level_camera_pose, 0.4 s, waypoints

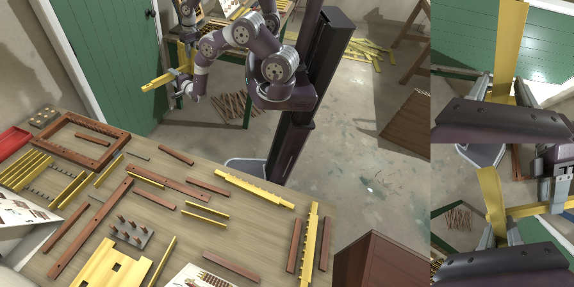R -119 578 1138, 0 100 0, -73 0 -68, 22. L -219 654 1052, -68 0 74, 0 -100 1, 54. Base. Camera 845, 1 75 66, 100 -2 0
R470644534500600500427500432022 L445663513432500574500400501054 B500500500

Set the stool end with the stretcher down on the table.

R470644534500600500427500432000 L450663504431503572498400502054
